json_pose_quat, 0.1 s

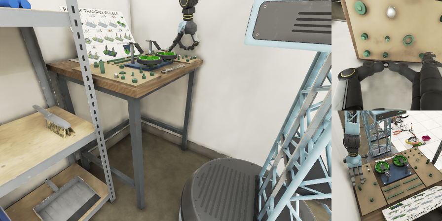R 558 -465 861, 5 -25 -97, 100 2 5, 9, tips 0 -18 158, 30 105 172, 0 14 160, -30 109 170. Base. Camera 149 586 1012, 40 -78 -49, -88 -48 3
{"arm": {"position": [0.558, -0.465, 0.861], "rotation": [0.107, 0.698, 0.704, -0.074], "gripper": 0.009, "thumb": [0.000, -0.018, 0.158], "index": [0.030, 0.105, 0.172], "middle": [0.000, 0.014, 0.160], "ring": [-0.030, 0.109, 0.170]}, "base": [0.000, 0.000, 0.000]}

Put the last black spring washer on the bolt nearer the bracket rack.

{"arm": {"position": [0.558, -0.459, 0.880], "gripper": 0.000, "thumb": [0.000, -0.015, 0.156], "index": [0.030, 0.111, 0.168], "middle": [0.000, 0.009, 0.157], "ring": [-0.030, 0.111, 0.168]}}
